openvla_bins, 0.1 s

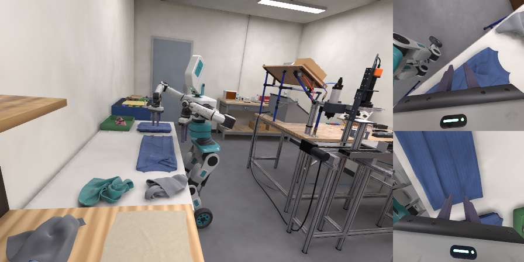R -370 -57 1780, -9 95 30, -96 -16 24, 32. L -89 64 1401, -9 95 28, -34 24 -91, 32. Base. Camera 1455, 9 -95 -29

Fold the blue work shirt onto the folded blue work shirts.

126 128 129 127 134 130 72 121 125 137 128 126 127 71 128 128 128
